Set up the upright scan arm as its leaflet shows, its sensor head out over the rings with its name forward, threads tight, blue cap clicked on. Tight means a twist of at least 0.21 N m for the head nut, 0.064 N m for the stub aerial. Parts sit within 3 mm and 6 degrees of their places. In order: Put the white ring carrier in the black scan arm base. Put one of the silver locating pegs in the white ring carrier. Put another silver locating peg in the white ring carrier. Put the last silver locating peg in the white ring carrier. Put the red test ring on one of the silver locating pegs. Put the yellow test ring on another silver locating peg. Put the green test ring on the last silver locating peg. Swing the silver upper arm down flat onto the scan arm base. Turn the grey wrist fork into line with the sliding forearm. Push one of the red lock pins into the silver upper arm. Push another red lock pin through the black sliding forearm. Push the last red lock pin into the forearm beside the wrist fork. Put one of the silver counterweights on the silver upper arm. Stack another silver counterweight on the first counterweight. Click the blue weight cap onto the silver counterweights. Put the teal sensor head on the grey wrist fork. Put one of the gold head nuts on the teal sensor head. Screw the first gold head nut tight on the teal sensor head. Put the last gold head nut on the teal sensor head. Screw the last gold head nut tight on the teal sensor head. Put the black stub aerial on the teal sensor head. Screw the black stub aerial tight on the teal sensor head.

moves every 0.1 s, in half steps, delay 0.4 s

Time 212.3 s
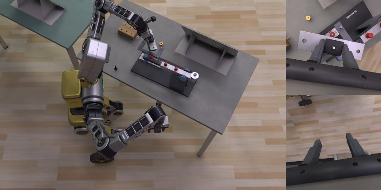C564 R515851375500600500600500510060e457829347 L512876538540591511526500403040e435841577

L496498497502462499500
L498498496499462498500
L496498497500462500500e515474477
L496496497500462500500
L496496496500462500500
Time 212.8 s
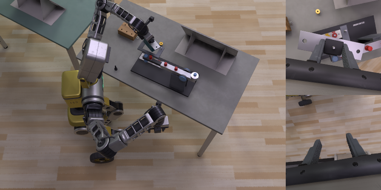C564 R515851375500600500600500510060e457829347 L511876537534591525558500419040e439835572

L496498497500466500500
L499498498500478500500
L499498498
hold
hold
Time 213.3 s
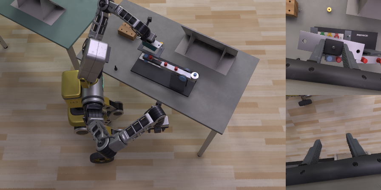C564 R515851375500600500600500510060e457829347 L511876537524591535583500444040e444829566

L510512520
L519528538
L520550539
L514560529
L507556514502502499500e509534518
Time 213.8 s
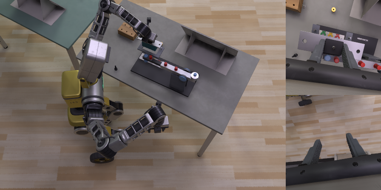C564 R515851375500600500600500510060e457829347 L511876537520591537588500452040e446828564

L503542505
L501528502
L498520501
L499514498
L499512498
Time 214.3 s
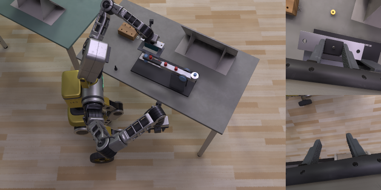C564 R515851375500600500600500510060e457829347 L515890545521591537588500452040e447836569

L499512498
L499516498e505516506
L500518500e506520508
L500516500e505518506
L499508498
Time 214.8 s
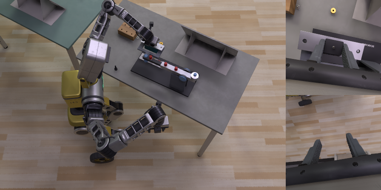C564 R515851375500600500600500510060e457829347 L515896545521591537588500452040e448839570

hold
hold
hold
L500502500500500500515
L500502500500500500512
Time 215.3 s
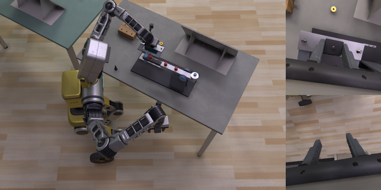C564 R515851375500600500600500510060e457829347 L515899545521590537588500452040e449843572

hold
hold
L498494501
L498482501
L500470500
L502462499
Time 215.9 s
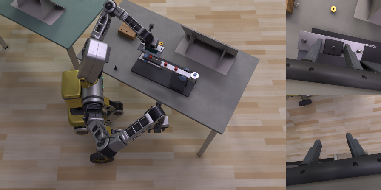C564 R515851375500600500600500510060e457829347 L515900545521590537588500452052e449843572

L496458513498498501500
L484458539492492502500
L473472567489488501500
L468502583488488499500
L465526591489488501500
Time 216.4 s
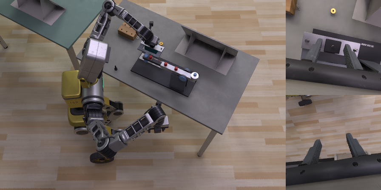C564 R515851375500600500600500510060e457829347 L514893545521591537588500452052e449841571

L465536591488488504500e439554535
L467540590489488501500e442552527
L468544588489488501500
L467548586490488503500
L467548586490488503500
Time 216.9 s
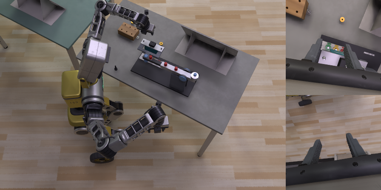C564 R515851375500600500600500510060e457829347 L507892565516594530592496462052e436849580

L467548586490486503500
L467550586490486503500
L468552583490488503500
L468552583490488503500
L468552583491488504500
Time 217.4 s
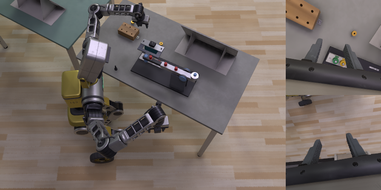C564 R515851375500600500600500510060e457829347 L497904588512597521596494473052e422864585

L468554583491486504500
L469554580491486504500
L469556580493488504500
L470556580492488502500
L470560580491486504500
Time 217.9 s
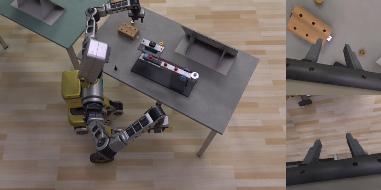C564 R515851375500600500600500510060e457829347 L488918611507599512599495485052e415872586

Re500498500 L474558569491486504500e556494496
L480554555493488504500e563504496
L488542535495490503500e551510495
L497516517e524510499
L499502503
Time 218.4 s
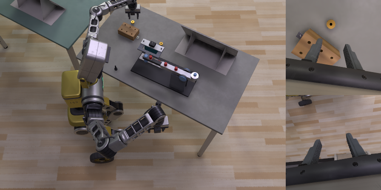C564 R515851375500600500600500510060e457829347 L480934632502600504600498498052e421870586

hold
hold
L501522497498500501493
L501542497
L501552497
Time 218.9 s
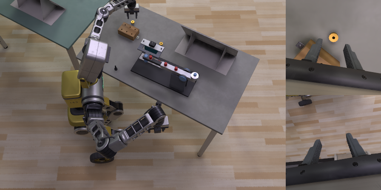C564 R515851375500600500600500510060e456829347 L477940638500600500600500503052e431871585

L499550498
L500542500
L502530499
L500516500
hold
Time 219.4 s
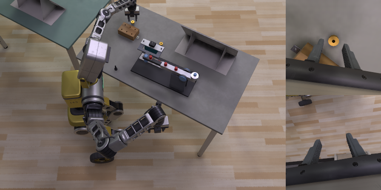C564 R515851375500600500600500510060e456829347 L478949637500600500600500503045e433874584

hold
hold
L500500500500500500460
L500500500500500500460
L500500500500500500460
hold
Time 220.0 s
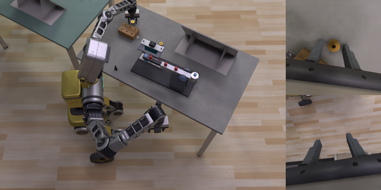C564 R515851375500600500600500510060e456829347 L478954637500600500600500503045e436877583

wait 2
L500500500500500500490
L500500500500500500490
L500492500500500500490
L500476500
L504454491
L513430473500496500500
L522418454500492500500
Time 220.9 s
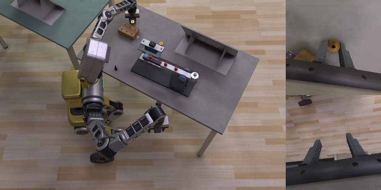C564 R515851375500600500600500510060e456829347 L478954637500600500600500503027e436877583

L531420437500492500500
L537428426498492501500
L540432420498492501500
L541436417498492501500
L542440414498492501500
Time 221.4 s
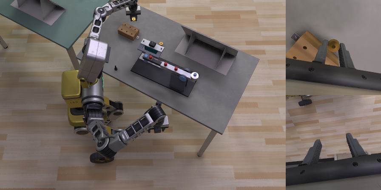C564 R515851375500600500600500510060e457829347 L481938630500600500600500507027e427871585

L544444413500492500500
L544446413500492500500e522478496
L543446411498494501500e533472495
L545448411498494501500e534472492
L545450411498492501500e539470489
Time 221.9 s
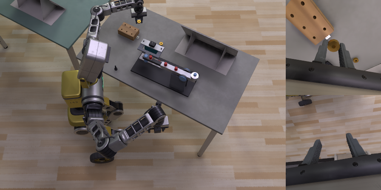C564 R515851375500600500600500510060e457829347 L492921609500600500599500514027e424869585

L545452411498492501500
L544452409500492500500
L546454408500492500500
L546456408499492498500
L546458408498492501500
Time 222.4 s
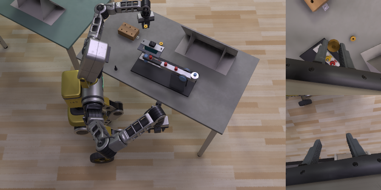C564 R515851375500600500600500510060e456828347 L504907585500600500598500521027e432862584

L545460406498492501500e559460462
L547462405500494500500
L548466404499494498500
L548472404499492498500
L544490413500492500500
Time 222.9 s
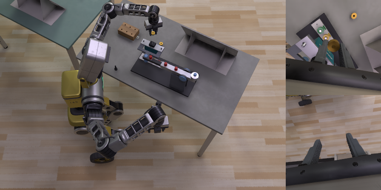C564 R515851375500600500600500510060e456828347 L517895560499600500596501528027e446854578

L533514432500492500500
L521524456499494498500
L509514482
hold
hold
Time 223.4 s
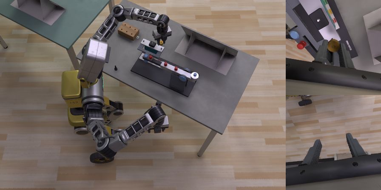C564 R515851374500600500600500510060e456829347 L529889536499600500594501535027e462845565

hold
L495508512
L488518521
L491522518
L497520508
L500518500
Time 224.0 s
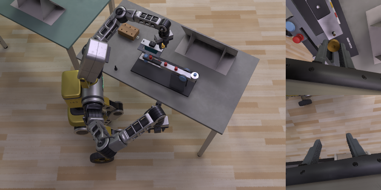C564 R515851375500600500600500510060e456829347 L531892532500600500593500537027e466846562

L500516500
L498514501
L500514500
L500510500
hold
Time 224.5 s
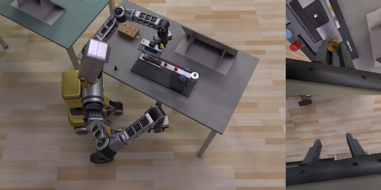C564 R515851375500600500600500510060e457829347 L529897535500600500593500537027e464848565

L500502500
hold
L500502500500508500500
L500502500500546500500
L500502500500586500500e502500499
L500502500500606500500
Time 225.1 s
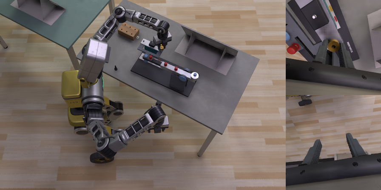C564 R515851375500600500600500510060e457829347 L529899535500600500593500537027e464849565

L503502501500610500500
L503502501500610500500
L503502501500610500500
L503502501499612498500
L503502501499612498500
